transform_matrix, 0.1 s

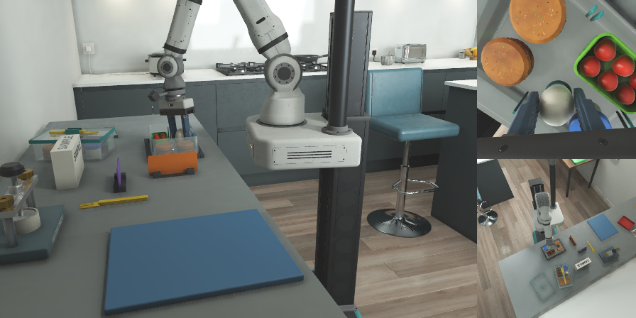R 390 -17 41, -8 7 -99, 79 -60 -10, 42. Base. Camera 291 1267 383, -7 -95 -32, -100 7 -2
matrix: 0.603 0.794 -0.080 0.390 0.798 -0.599 0.067 -0.017 0.005 -0.105 -0.994 0.041; gripper: 0.042
base: 0.000 0.000 0.000

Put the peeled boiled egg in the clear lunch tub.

matrix: 0.596 0.799 -0.081 0.391 0.803 -0.592 0.067 -0.017 0.005 -0.105 -0.994 0.038; gripper: 0.041
